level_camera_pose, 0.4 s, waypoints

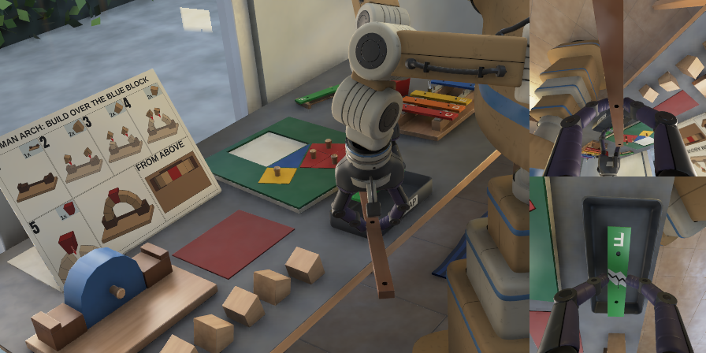R 133 684 1242, -2 100 -2, 76 0 -65, 22, tips 0 -20 145, 0 18 145. L 83 576 920, 1 94 35, -100 0 3, 13, tips 0 13 144, 0 -16 145. Base. Camera 749, -6 46 89, 99 13 0
R533671561498600498576500435022t500500500i500500500 L521644480501594535400500503013t500500500i500500500 B500500500

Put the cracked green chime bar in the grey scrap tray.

R533681559496600495576500435007t500517494i500475488 L521644480501594534400500503000t500468480i500549463 B500500501
